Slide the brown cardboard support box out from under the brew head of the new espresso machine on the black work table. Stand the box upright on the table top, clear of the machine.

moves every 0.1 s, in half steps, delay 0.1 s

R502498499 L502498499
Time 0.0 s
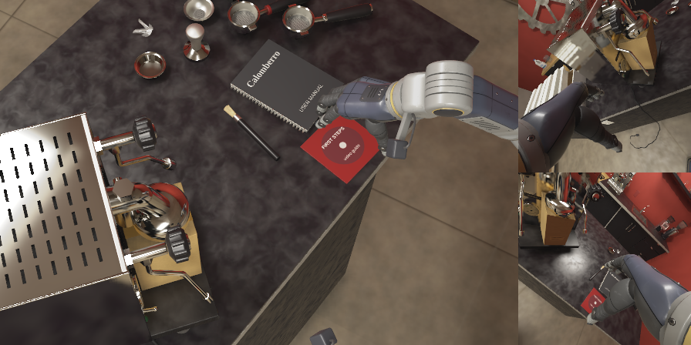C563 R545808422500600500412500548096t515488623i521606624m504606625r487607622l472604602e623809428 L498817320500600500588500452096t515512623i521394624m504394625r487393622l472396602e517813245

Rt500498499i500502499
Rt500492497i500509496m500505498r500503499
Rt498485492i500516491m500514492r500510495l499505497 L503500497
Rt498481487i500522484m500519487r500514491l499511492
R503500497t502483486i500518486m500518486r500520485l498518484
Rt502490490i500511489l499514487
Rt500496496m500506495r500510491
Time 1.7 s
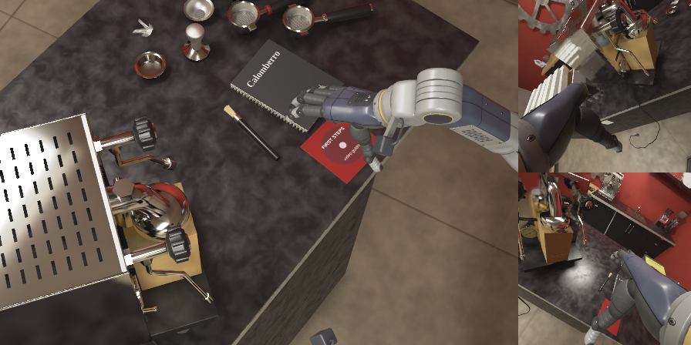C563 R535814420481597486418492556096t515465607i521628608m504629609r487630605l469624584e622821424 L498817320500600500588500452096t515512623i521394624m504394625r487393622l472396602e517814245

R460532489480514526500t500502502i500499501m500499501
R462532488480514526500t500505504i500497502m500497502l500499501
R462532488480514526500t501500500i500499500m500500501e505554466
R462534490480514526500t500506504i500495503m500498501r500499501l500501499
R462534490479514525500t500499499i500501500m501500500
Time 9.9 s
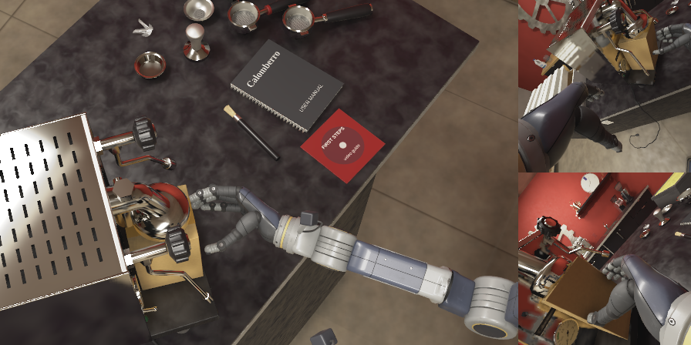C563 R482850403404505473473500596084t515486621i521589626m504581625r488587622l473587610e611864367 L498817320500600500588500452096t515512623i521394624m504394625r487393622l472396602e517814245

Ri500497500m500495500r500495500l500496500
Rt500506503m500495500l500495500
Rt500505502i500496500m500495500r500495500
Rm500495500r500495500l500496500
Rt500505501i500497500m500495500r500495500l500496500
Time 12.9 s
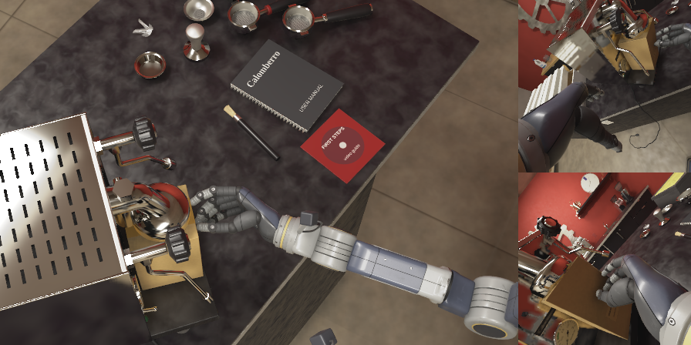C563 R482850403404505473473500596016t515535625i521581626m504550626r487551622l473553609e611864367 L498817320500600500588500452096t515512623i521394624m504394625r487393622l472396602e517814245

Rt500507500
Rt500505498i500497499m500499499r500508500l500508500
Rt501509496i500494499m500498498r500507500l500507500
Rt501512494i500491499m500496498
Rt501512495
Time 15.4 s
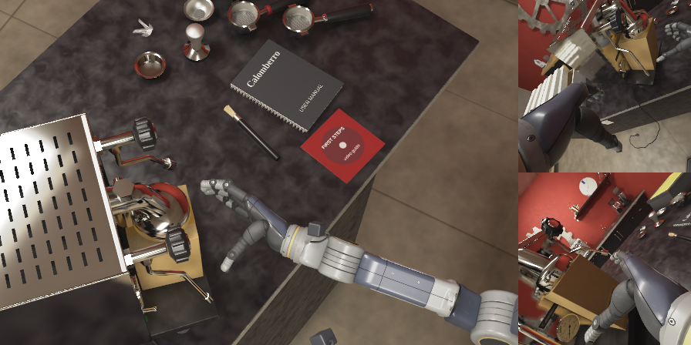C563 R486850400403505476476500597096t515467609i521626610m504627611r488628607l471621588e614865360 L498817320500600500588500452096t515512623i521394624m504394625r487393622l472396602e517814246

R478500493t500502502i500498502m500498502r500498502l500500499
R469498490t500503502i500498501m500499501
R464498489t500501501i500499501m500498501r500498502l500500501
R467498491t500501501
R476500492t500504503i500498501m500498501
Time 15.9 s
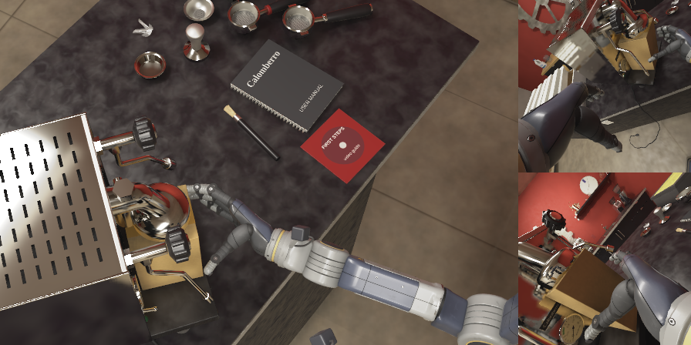C563 R478850398403505476476500597096t515469611i521624611m504625613r488626610l471620590e607863358 L498817320500600500588500452096t515512623i521394624m504394625r487393622l472396602e517814246

R490500495t501500500i499500500m500499500l500501499
Rt500504502i500498501m500498501
Rt500498499i500501500m500500501
Rt500501501i500498502m500498502r500495503l501498502
R503498501t500502502i500497503m500496504r500493504l501496504 L503498501
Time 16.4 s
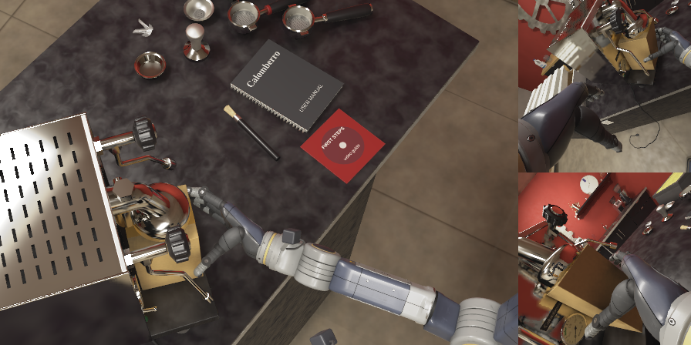C563 R475850397403505476476500597096t515471613i521624612m504624614r488625610l471621589e603861355 L498817320500600500588500452096t515512623i521394624m504394625r487393622l472396602e517814245

Ri500495504m500495504r500494504l501496504
Rt500503502i500495504m500495504r500495504l500496504
Rt500502501i500495504m500495504r500496503l500496504
Rt500502501i500494504m500495504r500495503l500495504
Rt500502501i500494504m500494503r500495503l500495504
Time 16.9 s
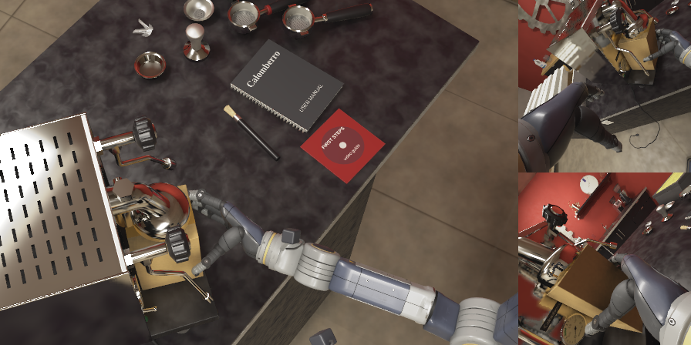C563 R475850397403505476476500597096t515475616i521617618m504617620r488616616l472615595e603861355 L498817320500600500588500452096t515512623i521394624m504394625r487393622l472396602e517813246

Rt500504502i500493504m500494503r500495503l500495504
Rt500504502i500497502m500494503r500496503l500495504
Rt500504503i500499500m500495503r500495503
Rt500504502m500495502r500495502l500493504
Rt500503502m500495501r500494501l500494504
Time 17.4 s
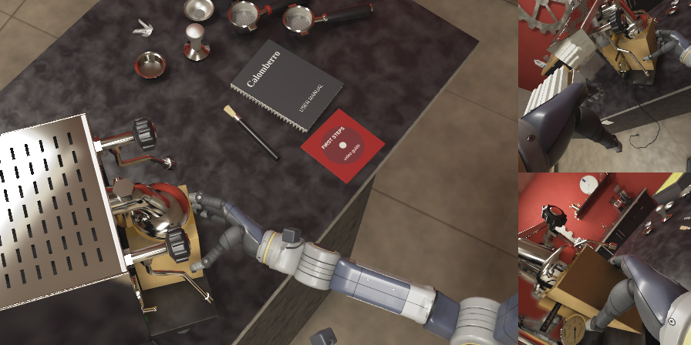C563 R475850397403505477477500597096t515480619i521613621m504608625r488609621l472607601e603861355 L498817320500600500588500452096t515512623i521394624m504394625r487393622l472396602e517813246

Rt500506503m500495500r499495500l500496502
Rm500501500r499494500l500502499
Rt500505502r500500501
Rt500505502m500502500
Ri500498501m500496500r500498501l500499500
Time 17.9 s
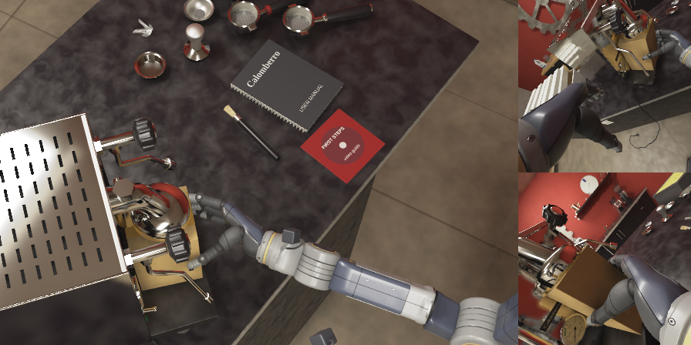C563 R475850397403505476476500597096t515486622i521612620m504607625r487605621l472606601e603861355 L498817320500600500588500452096t515512623i521394624m504394625r487393622l472396602e517813246

Rt500509502i500495502m500494501r500499500l500498501
Rt501514503i500493503m500493501l500499500
Ri500494502r500498501l500502499
Rr500497501
Rt500510502m500494500r500496501
Rr500497501l500499501
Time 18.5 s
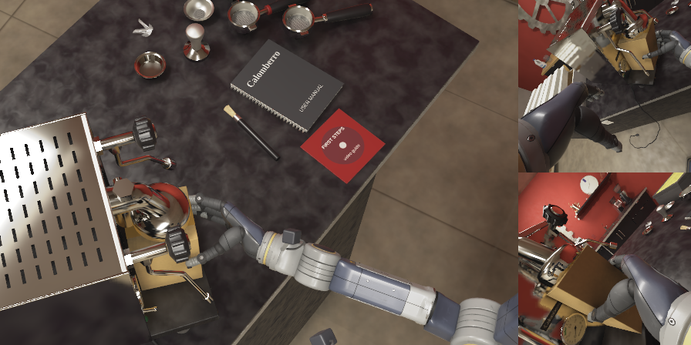C563 R475850397403505476476500597096t515491623i521609622m504605625r487605622l472606601e603861355 L498817320500600500588500452096t515512623i521394624m504394625r487393622l472396602e517813246

Rm500494501
hold
Rr500498500l500498501
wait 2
R513498506i500497501r500497501l500502499
R524498508
R536498512
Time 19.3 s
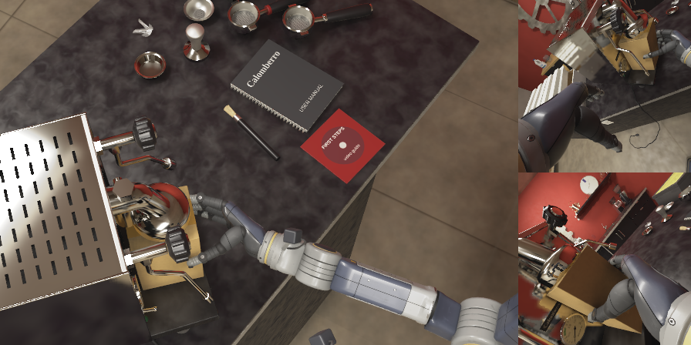C563 R476850397403505477477500597096t515491623i521608622m504604626r487604622l472606601e604861356 L498817320500600500588500452096t515512623i521394624m504394625r487393622l472396602e517813246

R545498514t500510502l500499501
R558500520
R570500524
R575500526
R573498527
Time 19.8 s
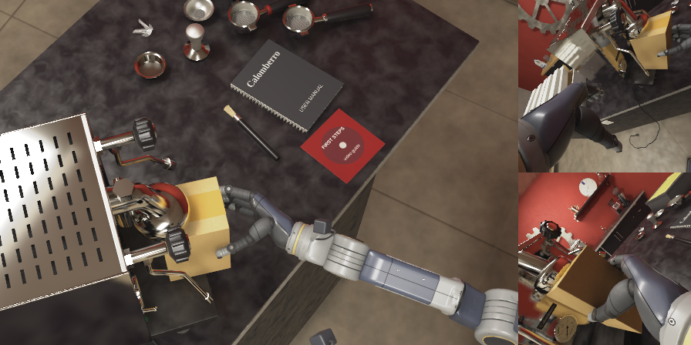C563 R490850402403505477477500597096t515491623i521608622m504604626r487604622l472605602e616866362 L498817320500600500588500452096t515512623i521394624m504394625r487393622l472396602e517813246

R572500534
R572502540
R566502549
R557502554
R543508565
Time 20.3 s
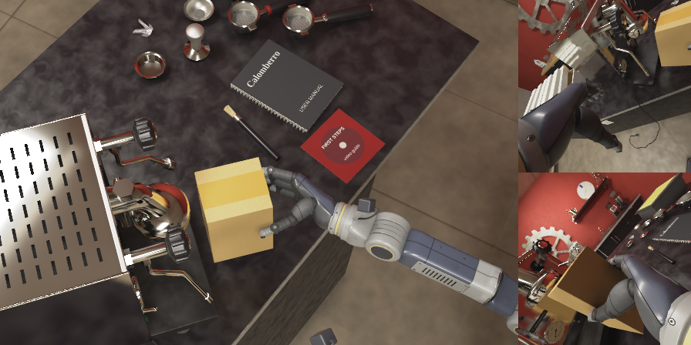C563 R508851412403505477477500597096t515491623i521608622m504604626r487604622l472605602e632868366 L498817320500600500588500452096t515512623i521394624m504394625r487393622l472396602e517813246

R527518575
R519526576
R516530569
R515538548
R510546522
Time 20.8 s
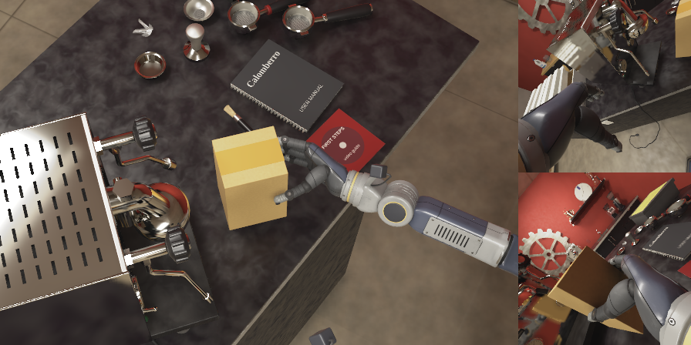C563 R514857431403505477477500597096t515491623i521608622m504604626r487604622l472605602e640864383 L498817320500600500588500452096t515512623i521394624m504394625r487393622l472396602e517814246

R506540504
R502528499
R501520497
R501516497
R502510499
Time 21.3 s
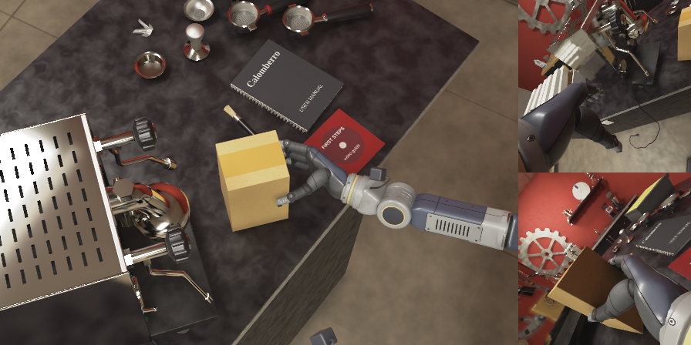C563 R515866433403505477477500597096t515491623i521608622m504604626r487604622l472605602e644858395 L498817320500600500588500452096t515512623i521394624m504394625r487393622l472396602e517813246

R501504497t498509502i500498501r501497501
hold
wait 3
R501502496
R499502496
hold
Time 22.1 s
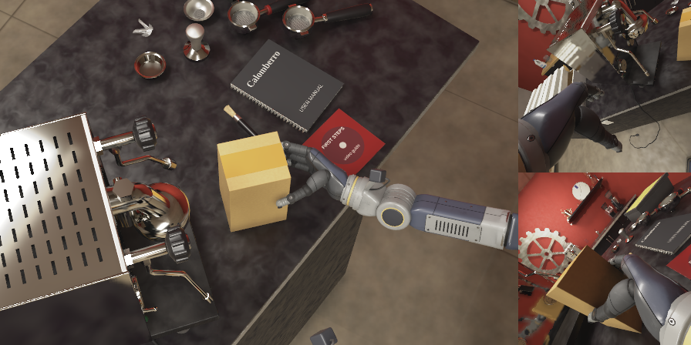C563 R515867433403505477477500597096t514491623i521609622m504604626r488605622l472605602e644858395 L498817320500600500588500452096t515512623i521394624m504394625r487393622l472396602e517813246

hold
Rt499509502i499498501r500498500
Rt500504501i500499500m500498500r500499500
Rt500499500i500500499m500501500r500501500
Rt500498500i500502499m500502500r500502499l500502499
Rt499498500i500503498m500503499r500503499l500503498
Rt499498499i500505497m500504498r500504498l500505497
Rt499493496i500510493m500509494r500510494l501505496
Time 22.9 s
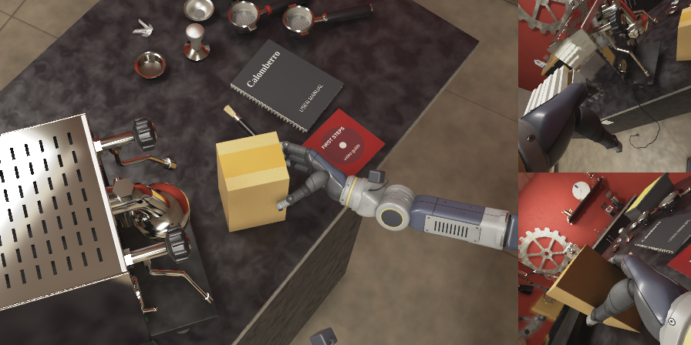C563 R515868432403505476476500597096t515487623i521612620m505608625r488608621l472607601e644858395 L498817320500600500588500452096t515512623i521394624m504394625r487393622l472396602e517813246

Rt500483490i500517488m500515490r500513491l499513488
Ri500512492m499512492r500509494l499510491
Rt502491494i500504497r500507495l499506494
Rt500498498i500497503
R515498501i500495504
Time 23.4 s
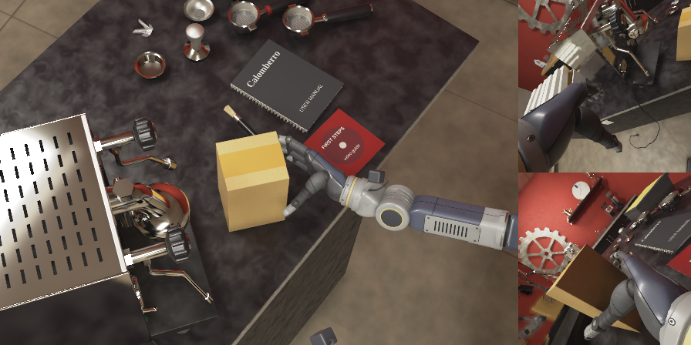C563 R515868432403505476476500597096t516471613i521626610m504622615r488621612l471619590e644858395 L498817320500600500588500452096t515512623i521394624m504394625r487393622l472396602e517813246

R531496504
R546492511
R556486514
R560472514
R562454512
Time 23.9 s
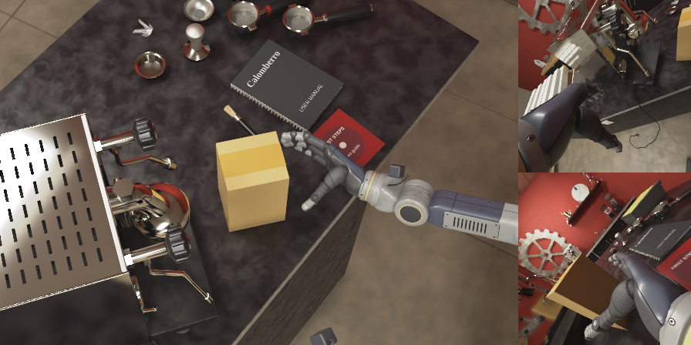C563 R525866435403505477477500597096t515471614i521622614m504622615r488622611l471618590e653856396 L498817320500600500588500452096t515512623i521394624m504394625r487393622l472396602e517813246

R550454510
R534464505
R516480503
R506492500
hold
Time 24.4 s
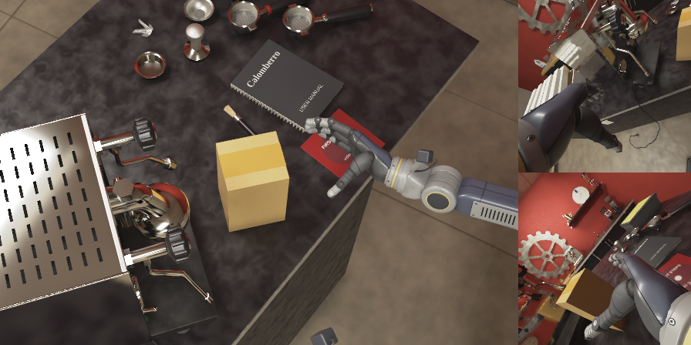C563 R535857437403505477477501597096t515471614i521622614m504622615r488622611l471618590e663852397 L498817320500600500588500452096t515512623i521394624m504394625r487393622l472396602e517813246

hold
hold
hold
R502498499
hold
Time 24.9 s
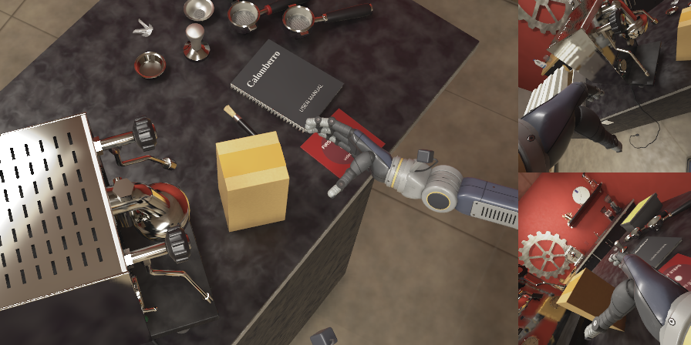C563 R535857437403505476476500597096t515471614i521622614m504622615r488622611l471618590e664852397 L498817320500600500588500452096t515512623i521394624m504394625r487393622l472396602e517813246

R502498499
hold
hold
hold
hold
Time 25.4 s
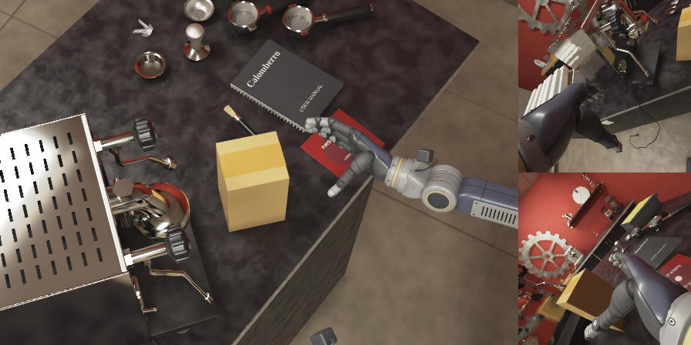C563 R535857437403505476476500597096t515471614i521622614m504622615r488622611l471618590e664851397 L498817320500600500588500452096t515512623i521394624m504394625r487393622l472396602e517813246

done
